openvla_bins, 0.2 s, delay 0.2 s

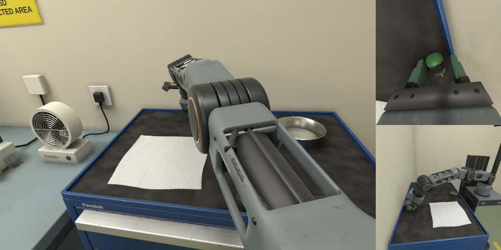R 38 -50 767, 26 53 80, 30 -84 46, 50. Camera 343, -8 -88 -46

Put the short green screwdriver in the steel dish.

128 130 129 128 128 128 0
